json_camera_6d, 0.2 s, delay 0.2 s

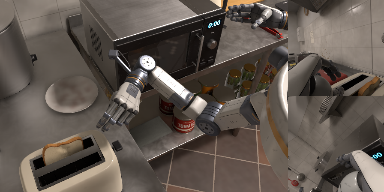R 333 -266 960, -88 34 -33, -47 -65 59, 96, tips 15 -12 123, 21 106 124, 4 106 125, -13 107 122, -28 104 102. L -114 76 783, -61 79 6, -15 -19 97, 20, tips 15 -30 123, 24 -66 125, 7 -66 125, -10 -41 66, -21 -39 59. Camera 872, 1 -70 -72
{"right": {"position": [0.333, -0.266, 0.960], "rotation": [0.013, -0.676, -0.737, -0.470, -0.654, 0.592], "gripper": 0.096, "thumb": [0.015, -0.012, 0.123], "index": [0.021, 0.106, 0.124], "middle": [0.004, 0.106, 0.125], "ring": [-0.013, 0.107, 0.122], "little": [-0.028, 0.104, 0.102]}, "left": {"position": [-0.114, 0.076, 0.783], "rotation": [-0.781, -0.581, -0.231, -0.149, -0.185, 0.971], "gripper": 0.020, "thumb": [0.015, -0.030, 0.123], "index": [0.024, -0.066, 0.125], "middle": [0.007, -0.066, 0.125], "ring": [-0.010, -0.041, 0.066], "little": [-0.021, -0.039, 0.059]}}

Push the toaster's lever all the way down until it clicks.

{"right": {"position": [0.333, -0.266, 0.960], "rotation": [0.013, -0.676, -0.737, -0.470, -0.655, 0.592], "gripper": 0.096, "thumb": [0.015, -0.012, 0.123], "index": [0.021, 0.106, 0.124], "middle": [0.004, 0.106, 0.125], "ring": [-0.013, 0.107, 0.122], "little": [-0.028, 0.104, 0.102]}, "left": {"position": [-0.055, 0.096, 0.816], "rotation": [-0.755, -0.656, 0.014, -0.003, 0.024, 1.000], "gripper": 0.025, "thumb": [0.015, -0.026, 0.124], "index": [0.024, -0.067, 0.125], "middle": [0.006, -0.068, 0.126], "ring": [-0.011, -0.040, 0.066], "little": [-0.021, -0.039, 0.060]}}
